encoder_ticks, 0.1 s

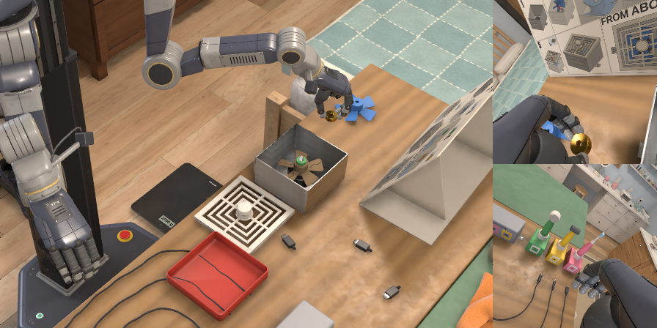R joints 33 23 7 124 13 -112 -14, 385 -356 304, 0 0 -100, 96 -29 0, 62, tips 14 8 125, 21 85 125, 4 86 125, -12 86 122, -28 88 109. L joints -22 11 51 95 -19 -66 15, 452 423 93, -1 0 -100, -71 -70 1, 22, tips 14 -28 124, 23 -65 125, 6 -64 125, -10 -43 56, -22 -42 51. Torso joints 703. Base. Camera 1098 -906 1465, -38 57 -73, 82 58 2
2421,2306,2133,3459,2197,773,1884,62,14,8,125,21,85,125,4,86,125,-12,86,122,-28,88,109,1802,2169,2631,3128,1837,1302,2213,22,14,-28,124,23,-65,125,6,-64,125,-10,-43,56,-22,-42,51,703,0,0,2048

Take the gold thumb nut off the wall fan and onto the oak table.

2421,2307,2133,3458,2197,773,1883,62,15,8,125,21,86,125,4,86,125,-12,86,122,-28,88,109,2017,2135,2496,3058,2084,1388,1880,7,16,-48,118,23,-55,122,6,-56,122,-11,-42,56,-22,-42,50,703,0,0,2048
